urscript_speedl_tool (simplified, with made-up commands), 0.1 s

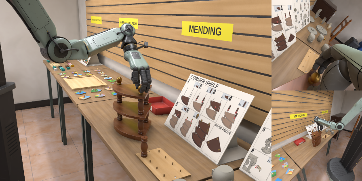R 22 325 1135, 0 100 0, 39 -1 -92, 45, tips 19 24 148, 31 88 150, 9 88 150, -13 49 79. Base. Camera 576, 0 29 96, 100 0 0

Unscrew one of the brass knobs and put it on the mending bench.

speedl(in_tool([0.000, 0.004, 0.000, 0.00, 0.00, 0.00]), a=5)
rq_move(170)
set_thumb([0.000, 0.040, 0.000])
set_index([0.000, -0.032, 0.000])
set_middle([0.000, -0.040, 0.000])
set_ring([0.000, 0.000, 0.000])
set_base([0.000, 0.000, 0.00])
